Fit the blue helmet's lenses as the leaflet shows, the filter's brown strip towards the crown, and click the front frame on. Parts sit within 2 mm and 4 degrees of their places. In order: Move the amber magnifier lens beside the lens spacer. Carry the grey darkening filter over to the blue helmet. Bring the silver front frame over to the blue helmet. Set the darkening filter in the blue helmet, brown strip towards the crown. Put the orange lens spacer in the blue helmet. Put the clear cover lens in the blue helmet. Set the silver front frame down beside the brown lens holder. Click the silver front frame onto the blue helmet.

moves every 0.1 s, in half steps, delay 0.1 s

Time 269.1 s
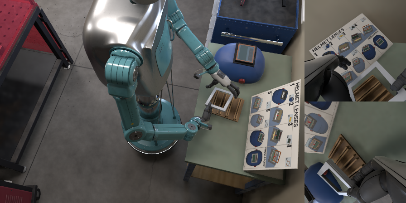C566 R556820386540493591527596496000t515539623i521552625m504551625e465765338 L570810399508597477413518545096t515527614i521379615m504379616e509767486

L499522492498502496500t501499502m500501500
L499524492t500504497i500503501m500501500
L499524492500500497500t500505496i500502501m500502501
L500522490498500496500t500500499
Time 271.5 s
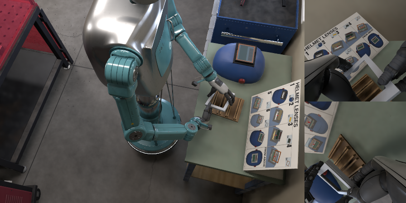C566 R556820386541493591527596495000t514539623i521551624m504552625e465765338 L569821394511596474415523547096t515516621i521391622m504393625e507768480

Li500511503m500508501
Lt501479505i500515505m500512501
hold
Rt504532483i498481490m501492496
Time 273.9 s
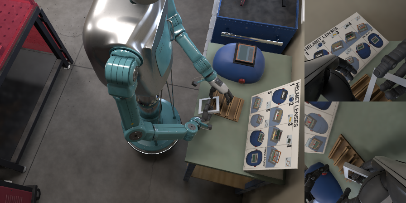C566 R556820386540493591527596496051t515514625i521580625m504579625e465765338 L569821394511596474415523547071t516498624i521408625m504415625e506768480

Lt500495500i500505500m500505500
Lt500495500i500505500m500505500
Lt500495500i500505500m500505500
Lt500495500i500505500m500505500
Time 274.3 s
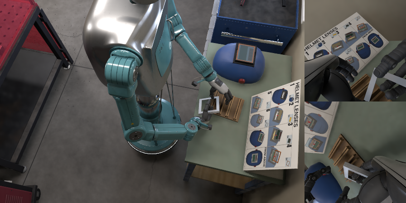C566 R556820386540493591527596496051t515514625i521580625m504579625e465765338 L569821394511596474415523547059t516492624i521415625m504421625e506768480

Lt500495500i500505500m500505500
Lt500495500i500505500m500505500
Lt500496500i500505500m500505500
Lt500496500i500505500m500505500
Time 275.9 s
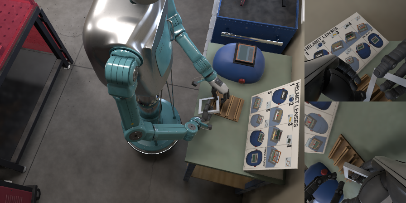C566 R556820386540493591527596496051t515514625i521580625m504579625e465765338 L569821394511596474415523547013t515470625i521439625m504446626e506768480

Lt500495500i500505500
Lt500495500i500506500
Lt500495500i500506500
Li500503500
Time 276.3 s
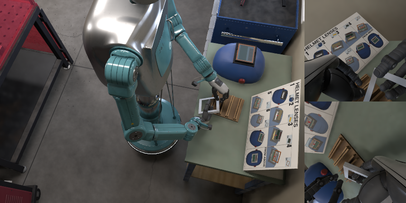C566 R556820386540493591527596496051t515514625i521580625m504579625e465765338 L569821394511596474415523547002t515464625i521445626m504449626e506768480

Lt499506502i501490503m500494502
Lt499524503i501469503m499477504
Lt500536501i501456499m500464503
Lt501536498i500460495m500458499
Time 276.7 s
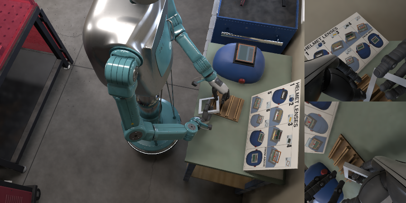C566 R556820386540493591527596496051t515514625i521580625m504579625e465765338 L569821394511596474415523547029t514476627i522428629m504435629e506768480

Lt501528496
Lt500518496i499486496
Li500492498m500490498
Lm500493498
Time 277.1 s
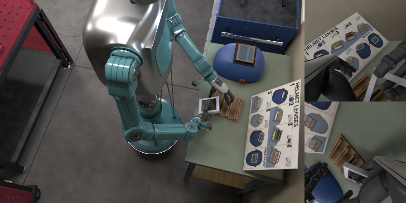C566 R556820386540493591527596496051t515514625i521580625m504579625e465765338 L569821394511596474415523547095t515510624i521400626m504400627e506768480

hold
hold
hold
Le523494513
Le546488523
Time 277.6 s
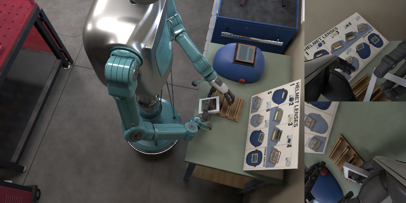C566 R556820386540493591527596496051t515514625i521580625m504579625e465765338 L569821394511596474415523547096t515512623i521394624m504394625e506768480

Le556484526
Le557480521
Le557476518
Le556474513
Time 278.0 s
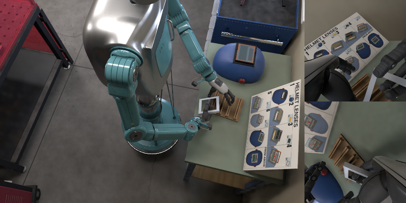C566 R556820386541493591527596496051t515514625i521580625m504579625e465765338 L569821394512596474415523547096t515512623i521394624m504394625e517765485

Le557472508
L500500500e556468506
Lt500493501i500506501m500503500e553468500
Lt500487501i500512501m500508500
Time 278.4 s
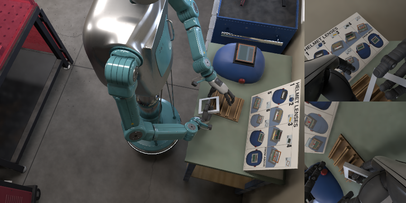C566 R556820386541493591527596496051t515514625i521580625m504579625e465765338 L569821394512596474415523547096t515512623i521394624m504394625e529759487

L500500500497498500500t500484501i500515501m500513500
L497502500496496499500t500486500i500512500m500512500
L498504503496494499500t500487500i500512500m500512500e492504501
L498504503493490499500t500487500i500512500m500512500
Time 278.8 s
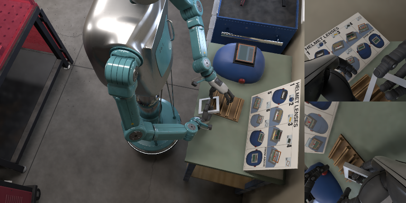C566 R556820386540493591527596496051t515514625i521580625m504579625e465765338 L569821395512595473414524545073t515496624i521410625m504406625e531757487

L498506503488488499500t500486500i500512500m500512500
L496508505487488497500t500488500i500512500m500512500
L495508504488488496500t500491500i500505500m500512500
L495508504488486496500t500499500i500505500m500510500
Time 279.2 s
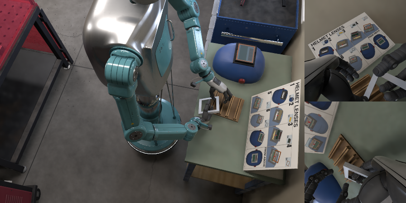C566 R556820386540493591527596496051t515514625i521580625m504579625e465765338 L569822395515593467411528536043t515481624i521425625m504420625e527759488

L495508504487486497500t500498500i500504500m500505500
L496508505487486497500t500501500i500502500m500499500
L496508505487486497500t501493499i500505499m500501500
L496506502487484497500t500501500i500501500m501500500
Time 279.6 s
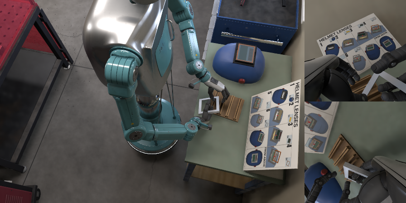C566 R556820386540493591527596496051t515514625i521580625m504579625e465765338 L568824396521589460409532524033t515477624i521430625m504429625e521763488

L496506502488484499500t500494499i500505499m500503499
L496508505488486499500t500501500i500499500m500501500e485508493
L498508506487486497500t500496500i500502500m500501500e494504495
L498506503488486496500t500502501i500497501e492504491
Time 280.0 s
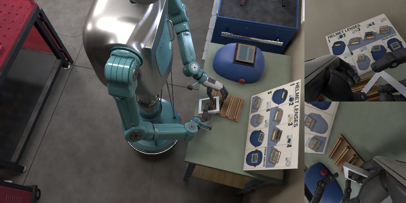C566 R556820386540493591527596496051t515514625i521580625m504579625e465765338 L567825396527585455407535511027t515474624i521434625m504430625e516765486

L497504500490488497500
L496506502491490498500
L498506503493492499500
L497504500496494499500
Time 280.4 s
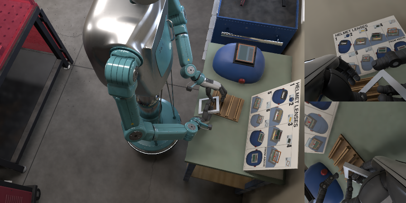C566 R556820386541493591527596496051t515514625i521580625m504579625e465765338 L567826397533581451407537500029t515475625i521431626m504430625e514766484

L498500499496496499500
hold
hold
hold
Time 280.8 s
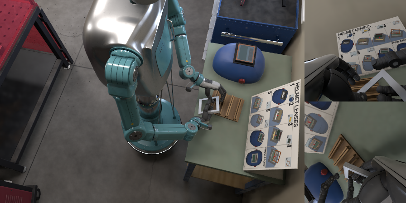C566 R556820386540493591527596496051t515514625i521580625m504579625e465765338 L567826397535579449407538495030t515475625i521431626m504430625e512766483

hold
L500500503
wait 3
L501502498t500499500i500501500
L502504497t500494499i500504499m500501500
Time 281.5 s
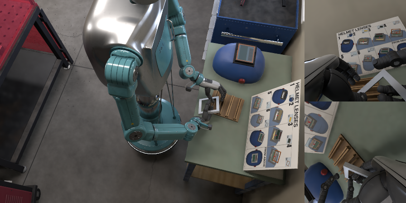C566 R556820386540493591527596496051t515514625i521580625m504579625e465765338 L567827397535579449407538495030t515475625i521431626m504430625e512766484

L502506494t500498500i500503500
L503508492502500501500t500496499i500503499
L505510491t501491497i500506498m500503499
L503510490502498501500t499500500i500501500m500499500
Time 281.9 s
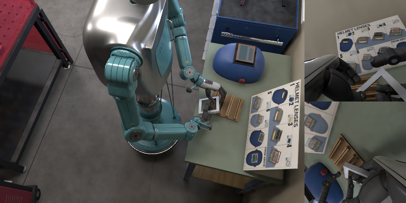C566 R556820386541493591527596496051t515514625i521580625m504579625e465765338 L568828396534579450407537496023t515471624i521435625m504431625e513766482

L502510491t500496499i500502500m500501500
L501508493t500493498i499505499m500502499
L502506494t500504501i500497501m500502501
L502504497503500500500i500496501m500501501
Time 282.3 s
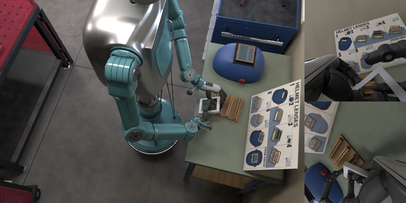C566 R556820386540493591527596496051t515514625i521580625m504579625e465765338 L568830394534580450407537495014t516465622i521439624m504433624e513766478

Lt500509502i500495501
L500500500500500500500t500504501i500498500
Lt500501500
hold
